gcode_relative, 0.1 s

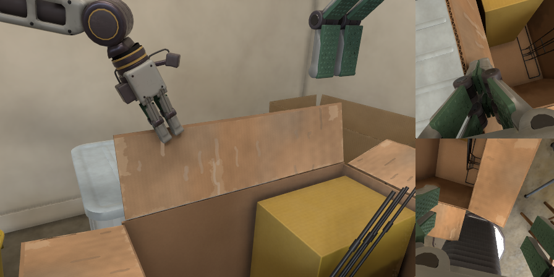R 573 41 832, 0 0 -100, 0 -100 0, 112. L 538 458 664, 42 -8 -90, 0 -100 9, 0. Camera 332 -99 881, 44 82 -37, 89 -46 2

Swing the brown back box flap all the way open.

T2 G91 G1 X-0.2 Y8.0 Z-2.9 A-0.9 B0.3 C-0.1 S0.0
